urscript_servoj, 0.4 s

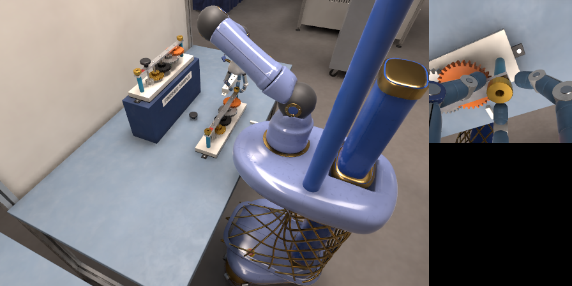R joints -3 57 -66 109 62 60 48, 376 -307 123, 0 0 -100, -76 -65 0, 38, tips 0 -27 147, 24 13 147, -23 14 147. Torso joints 591. Base. Camera -8 682 822, 32 -62 -71, -89 -45 0
servoj([-0.0535, 0.9937, -1.1511, 1.9098, 1.0883, 1.0416, 0.8407])
rq_move(187)
set_thumb([0.000, -0.027, 0.147])
set_index([0.024, 0.013, 0.147])
set_middle([-0.023, 0.014, 0.147])
set_torso([0.591])
set_base([0.000, 0.000, 0.0000])

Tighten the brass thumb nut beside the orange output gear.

servoj([0.0203, 0.8776, -1.0136, 1.9102, 0.9515, 0.9303, -0.0119])
set_torso([0.590])
set_base([0.000, 0.000, -0.0001])
